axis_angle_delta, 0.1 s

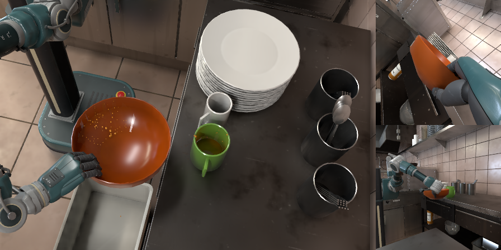R 269 -513 530, 39 43 -81, 38 73 57, 0, tips 15 45 123, 21 58 124, 4 58 124, -12 57 120, -27 62 109. Camera 505 -822 1485, -2 45 -89, 98 20 8

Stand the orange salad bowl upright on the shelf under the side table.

position: -3.3 2.6 -4.0; rotation: 0.49 0.64 0.59 2.5; thumb: 0.1 3.5 -2.2; index: 0.0 -1.1 -0.4; middle: 0.0 -0.9 -0.4; ring: 0.0 -0.3 -0.1; little: 0.0 -0.1 0.0
